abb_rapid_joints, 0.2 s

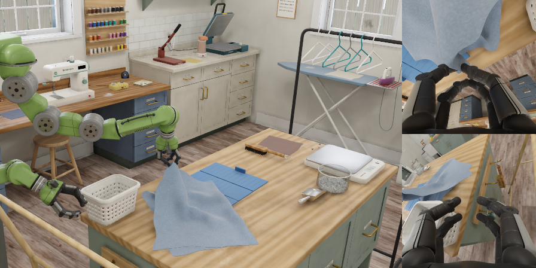R joints -51 -45 80 60 -4 -45 155, 444 181 1036, 66 53 -53, 28 -83 -48, 28, tips 19 -22 146, 18 22 147, -18 22 147, -18 -22 147. L joints 45 34 35 38 32 -135 49, 433 651 1064, -20 21 -96, -66 -75 -2, 0, tips 18 -9 142, 18 -24 144, -18 -4 147, -18 5 147. Torso joints 830. Camera 1706 -711 1924, -58 73 -36, 77 64 5
T_ROB_R: MoveAbsJ [-50.7,-45.5,80.3,60.2,-4.0,-45.0,155.2], vmax, fine, tool0;
T_ROB_R: g_MoveTo 27.9;
T_ROB_R: Set_thumb [18.6,-22.0,146.3];
T_ROB_R: Set_index [18.4,22.0,146.5];
T_ROB_R: Set_middle [-18.4,22.2,146.5];
T_ROB_R: Set_ring [-18.4,-22.2,146.5];
T_ROB_L: MoveAbsJ [44.8,34.1,35.1,38.0,32.3,-134.5,48.8], vmax, fine, tool0;
T_ROB_L: g_MoveTo 0.0;
T_ROB_L: Set_thumb [18.5,-8.8,141.8];
T_ROB_L: Set_index [18.4,-24.5,144.0];
T_ROB_L: Set_middle [-18.4,-4.4,146.5];
T_ROB_L: Set_ring [-18.4,4.5,146.5];
Set_torso [830.3];

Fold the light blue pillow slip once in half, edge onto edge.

T_ROB_R: g_MoveTo 28.3;
T_ROB_R: Set_thumb [18.6,-21.8,146.3];
T_ROB_R: Set_index [18.4,21.9,146.6];
T_ROB_R: Set_middle [-18.4,22.1,146.6];
T_ROB_R: Set_ring [-18.4,-22.1,146.6];
T_ROB_L: MoveAbsJ [44.8,34.2,35.1,37.9,32.3,-134.5,48.8], vmax, fine, tool0;
T_ROB_L: Set_thumb [17.9,-30.6,124.0];
T_ROB_L: Set_index [18.4,14.3,124.4];
T_ROB_L: Set_middle [-18.4,39.8,109.2];
T_ROB_L: Set_ring [-18.4,-39.7,109.2];
